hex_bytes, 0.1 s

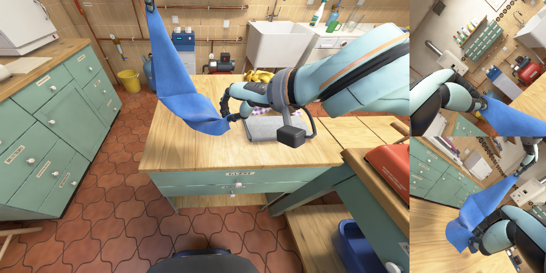R 58 212 236, -20 96 20, -67 -28 69, 0, tips 12 36 102, 14 50 105, 4 47 104. L -127 49 446, -2 89 46, 4 46 -89, 0, tips 11 -35 105, 15 -36 103, 5 -41 107. Base. Head -3 34. Camera 1240, 1 77 64, 100 -1 0

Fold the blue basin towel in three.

7F481983C80680180CFFF80080080080080080080080080082281B77C81A801800FFF800800800800800800800800800800800800800800
